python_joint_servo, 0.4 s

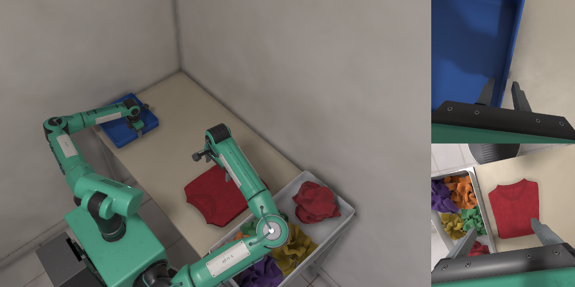R joints 112 18 -82 95 -67 102 -99, 505 4 373, 0 0 -100, 0 100 0, 109. L joints 53 87 -66 93 87 -78 5, 469 639 36, -1 1 -100, 0 -100 -1, 35. Torso joints 606. Base. Camera -6 -589 1543, 40 47 -79, 76 -65 0
right.servo_j([1.963, 0.307, -1.432, 1.652, -1.172, 1.782, -1.726])
right.gripper.move(0.109)
left.servo_j([0.930, 1.519, -1.153, 1.615, 1.518, -1.354, 0.093])
left.gripper.move(0.035)
torso.move(0.606)
base.move(0.000, 0.000, 0.000)

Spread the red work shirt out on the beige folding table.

right.servo_j([1.940, 0.411, -1.467, 1.643, -1.253, 1.778, -1.861])
right.gripper.move(0.099)
left.servo_j([0.989, 1.542, -1.087, 1.649, 1.538, -1.477, 0.102])
left.gripper.move(0.040)
torso.move(0.608)
base.move(0.000, 0.000, 0.001)
